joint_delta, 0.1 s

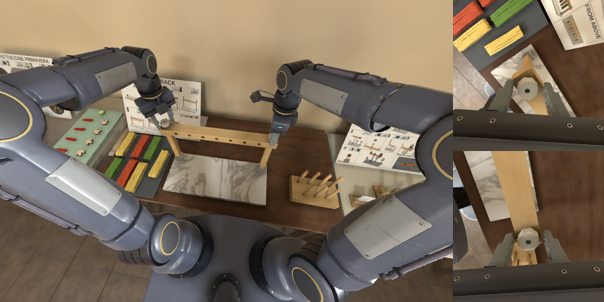R joints -34 23 -11 94 -15 72 126, 430 -95 278, 0 -1 -100, 99 -13 0, 47. L joints 7 12 5 94 -22 74 -124, 432 305 280, 1 1 -100, 78 -62 0, 47. Torso joints 530. Base. Camera 43 12 732, 55 9 -83, 16 -99 0

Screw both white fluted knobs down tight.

R535498547500482504256500 L477501473499505502756500 B500500500
